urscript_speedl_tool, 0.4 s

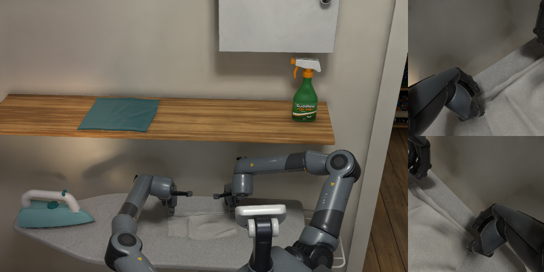R 70 1256 1460, -2 100 7, -12 -7 99, 31, tips 17 23 124, 26 70 125, 6 70 125, -15 70 121. L -148 1255 1458, 1 100 5, 4 5 -100, 30, tips 17 -23 124, 26 -70 125, 6 -70 124, -15 -70 121. Camera 2200, -1 54 84, 100 2 0

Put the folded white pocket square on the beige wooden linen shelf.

speedl(in_tool([0.000, 0.033, -0.005, 0.11, -0.04, 0.31]), a=5) # right
rq_move(172) # right
set_thumb([0.000, 0.000, 0.000]) # right
set_index([0.000, 0.000, 0.000]) # right
set_middle([0.000, 0.000, 0.000]) # right
set_ring([0.000, 0.000, 0.000]) # right
speedl(in_tool([0.006, -0.029, -0.005, -0.11, -0.02, -0.11]), a=5) # left
rq_move(175) # left
set_thumb([0.000, 0.000, 0.000]) # left
set_index([0.000, 0.000, 0.000]) # left
set_middle([0.000, 0.000, 0.000]) # left
set_ring([0.000, 0.000, 0.000]) # left
